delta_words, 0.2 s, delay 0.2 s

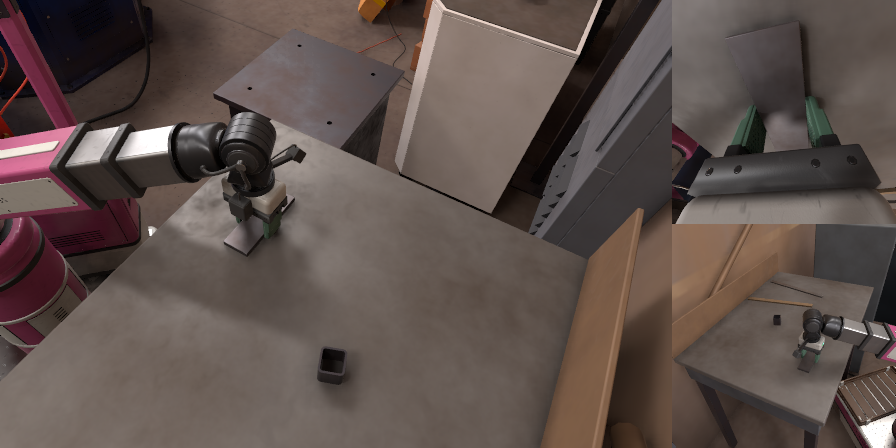R -99 644 480, 0 100 0, 87 0 -50, 50. Camera 656, 5 80 59, 100 -6 0

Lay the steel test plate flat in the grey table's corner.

R right 1 up 11 away 3 tipaway 0 close 10
